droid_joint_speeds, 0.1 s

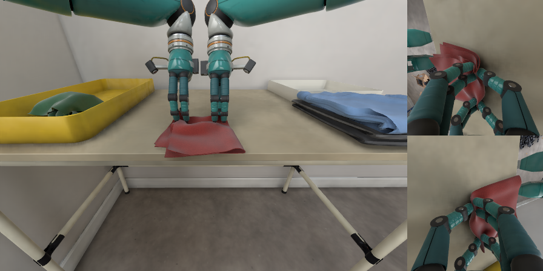R joints 107 30 -75 57 103 -100 -124, 530 -39 26, -38 -1 -92, -92 9 38, 0, tips 0 -11 145, 12 4 146, -12 7 146. L joints 104 33 -70 62 100 -101 -131, 526 54 28, -38 0 -92, 92 -5 -38, 1, tips 0 11 144, 12 -10 145, -12 -4 146. Torso joints 387. Base. Head 0 29. Camera 187 0 158, 88 0 -48, 0 -100 0

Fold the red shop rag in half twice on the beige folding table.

[-0.03, 0.13, 0.04, 0.28, 0.00, 0.06, 0.13, 1.00, 0.000, 0.000, 0.000, 0.000, 0.000, 0.000, 0.000, 0.000, 0.000, -0.04, 0.09, 0.02, 0.25, -0.01, 0.05, 0.15, 1.00, 0.000, 0.000, 0.000, 0.000, 0.000, 0.000, 0.000, 0.000, 0.000, 0.000, 0.000, 0.000, 0.00, 0.00, 0.00]
